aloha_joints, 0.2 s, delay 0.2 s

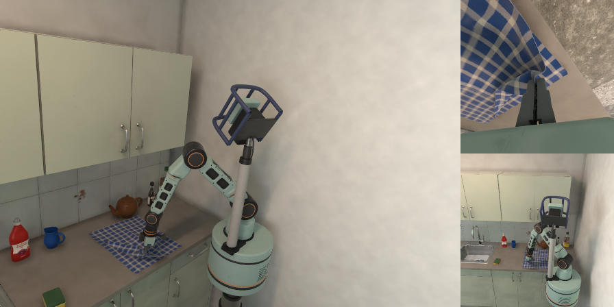R joints -57 41 -6 119 20 12 -25, 338 389 970, 9 12 -99, -85 52 -2, 2. Torso joints 292. Camera -643 1193 1982, 53 -79 -31, -79 -59 14
[-0.993, 0.723, -0.109, 2.077, 0.343, 0.205, -0.441, 0.02, 0.292]

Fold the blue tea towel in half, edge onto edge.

[-1.096, 0.795, -0.149, 2.020, 0.197, 0.209, -0.542, 0.00, 0.292]
